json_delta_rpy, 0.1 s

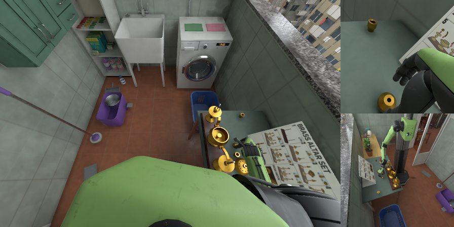R 381 -417 105, 10 9 -99, 65 -76 0, 53, tips 15 13 124, 23 80 126, 6 81 125, -10 40 66. Base. Camera 114 12 886, 47 9 -88, 18 -98 0

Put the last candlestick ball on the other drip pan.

{"arm": {"position": {"x": -0.1, "y": -0.1, "z": -8.3}, "rotation": {"roll": 0.0, "pitch": 0.0, "yaw": 0.9}}}
